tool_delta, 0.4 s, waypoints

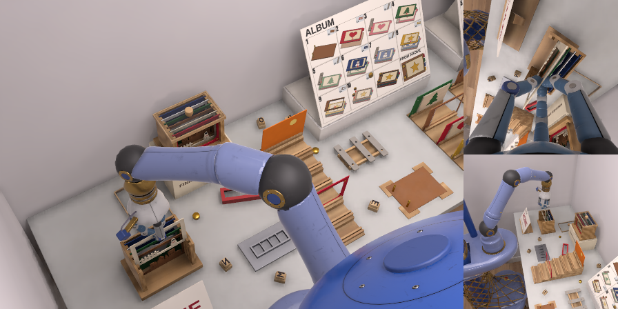R -179 1212 675, 8 99 -7, -52 10 85, 0, tips 0 -7 147, 7 6 144, -5 6 146. Base. Camera 1424, 0 80 60, 100 0 0

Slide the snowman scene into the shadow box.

R497501509499503500500t500514491i489491492m514489490
